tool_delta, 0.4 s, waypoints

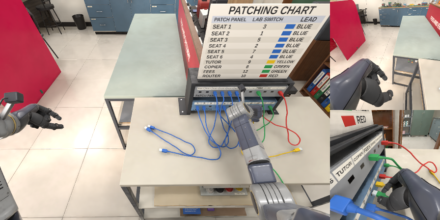R 414 594 551, 8 75 66, 100 -5 -6, 1, tips 18 35 125, 16 58 126, 7 45 63, -10 43 56, -22 42 51. L -370 430 343, 45 85 28, 53 0 -85, 15, tips 15 -26 124, 15 -68 126, 6 -43 74, -10 -40 66, -21 -39 60. Base. Head 0 47. Camera 1493, 0 73 68, 100 0 0

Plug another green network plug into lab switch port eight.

R499500499500500500499t500515495i503484494m500500500r500500500l501499500 L500500500500500500501t500500500i500501500m500500500r499500500l500500500 E499500
